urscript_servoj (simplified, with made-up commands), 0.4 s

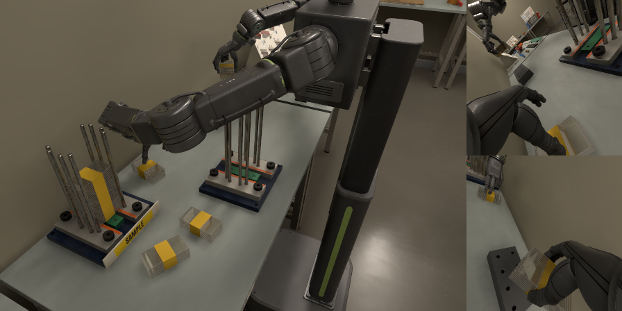R joints 76 68 -87 128 56 -54 40, 461 -191 202, 1 0 -100, 88 48 0, 50, tips 13 7 105, 20 70 105, 5 70 105, -9 36 47, -18 35 43. L joints 64 51 -83 73 -63 69 88, 499 257 80, -1 0 -100, 20 98 0, 76, tips 13 5 105, 20 -84 106, 5 -84 106, -8 -34 55, -18 -33 50. Torso joints 844. Base. Camera -60 882 691, 33 -72 -61, -91 -42 1
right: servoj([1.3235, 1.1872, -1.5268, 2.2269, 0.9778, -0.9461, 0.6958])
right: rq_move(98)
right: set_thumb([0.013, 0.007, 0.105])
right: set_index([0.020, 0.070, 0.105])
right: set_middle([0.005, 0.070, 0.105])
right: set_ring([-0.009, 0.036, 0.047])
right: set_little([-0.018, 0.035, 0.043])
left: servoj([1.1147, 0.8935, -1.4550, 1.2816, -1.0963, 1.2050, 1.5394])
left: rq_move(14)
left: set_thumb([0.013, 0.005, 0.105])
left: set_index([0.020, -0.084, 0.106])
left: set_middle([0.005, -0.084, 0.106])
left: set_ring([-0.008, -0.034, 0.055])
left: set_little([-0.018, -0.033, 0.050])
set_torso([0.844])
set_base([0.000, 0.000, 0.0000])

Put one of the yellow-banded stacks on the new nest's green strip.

right: servoj([1.3227, 1.1869, -1.5269, 2.2271, 0.9775, -0.9454, 0.6959])
right: rq_move(145)
right: set_thumb([0.013, 0.028, 0.102])
right: set_index([0.020, 0.060, 0.105])
right: set_middle([0.005, 0.058, 0.102])
right: set_little([-0.017, 0.034, 0.043])
left: servoj([1.0965, 0.8265, -1.4482, 1.1069, -1.0784, 1.2643, 1.4015])
left: set_index([0.020, -0.083, 0.106])
left: set_little([-0.018, -0.033, 0.049])
set_base([0.000, 0.000, 0.0001])
